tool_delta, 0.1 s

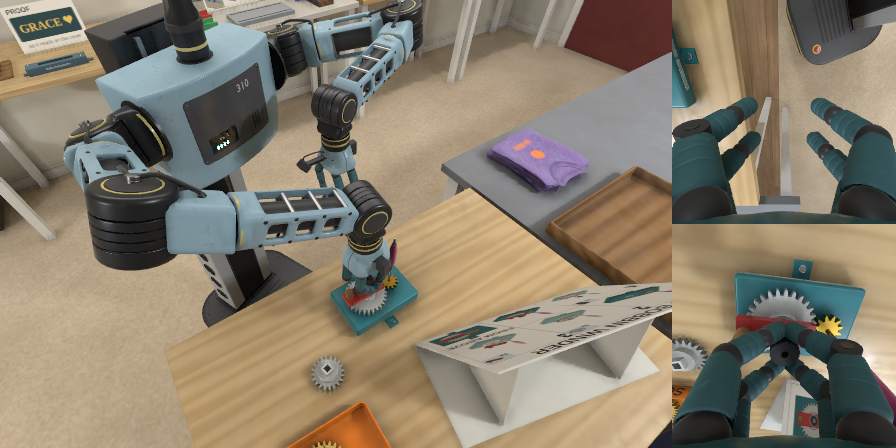R 45 615 382, 6 100 3, 77 -7 64, 0, tips 19 -5 131, 19 7 131, -19 6 132, -19 -5 131. L -13 576 606, 0 100 0, -53 0 85, 46, tips 19 31 131, 19 -31 131, -19 -31 131, -19 31 131. Base. Camera 1531, -2 75 66, 100 3 0

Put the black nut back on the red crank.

R499501500500500496501t499506498i500492497m500489495r500509496 L500500500t500501500i500499500m500499500r500500500 B500500500
